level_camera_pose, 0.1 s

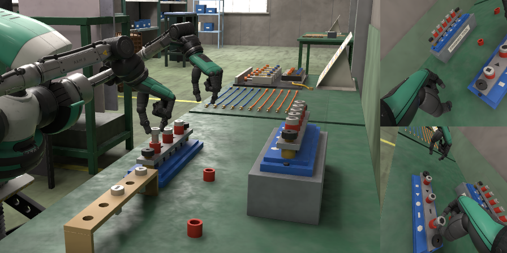R -83 289 1068, -1 100 0, 83 1 55, 11, tips 15 28 124, 15 63 125, 7 45 63, -10 43 56, -22 42 51. L 48 274 1345, 0 100 -1, -79 0 62, 22, tips 15 -21 124, 15 -73 125, 7 -43 74, -10 -40 66, -21 -39 60. Base. Camera 410, 0 26 97, 100 0 0
R479572517499600500583501555011t500500500i500500500m500500500r500500500l500500500 L512568586500600499421500562022t500500500i500500500m500500500r500500500l500500500 B500500500

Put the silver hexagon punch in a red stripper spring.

R479573517499600500583501555000t501516495i502485495r500499500l501499501
